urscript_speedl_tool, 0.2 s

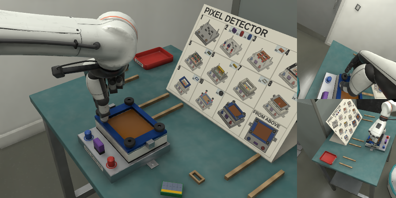R -134 515 662, 0 100 0, -34 0 94, 22, tips 22 37 176, 21 98 178, 9 64 98, -14 59 86, -31 55 80. Base. Camera 611, -1 59 81, 100 2 0

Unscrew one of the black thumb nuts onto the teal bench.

speedl(in_tool([-0.001, -0.002, 0.003, 0.00, 0.00, 0.66]), a=5)
rq_move(213)
set_thumb([0.000, 0.000, 0.000])
set_index([0.000, 0.000, 0.000])
set_middle([0.000, -0.005, 0.003])
set_ring([0.000, -0.006, 0.017])
set_little([0.000, 0.001, 0.010])
set_base([0.000, 0.000, 0.00])
